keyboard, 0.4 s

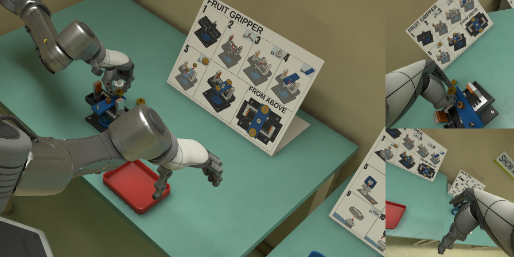R 55 876 723, 0 100 0, 89 0 46, 104, tips 9 -10 133, 25 112 135, 7 113 135, -11 113 131. L -118 1031 1168, 0 100 0, -80 0 -60, 10, tips 15 -31 134, 17 -68 135, 7 -48 67, -12 -47 60. Base. Camera 1132, 6 70 71, 100 -9 0

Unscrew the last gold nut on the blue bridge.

L> r1 s1 e2 z2 thumb 0 12 3 index -2 -11 3
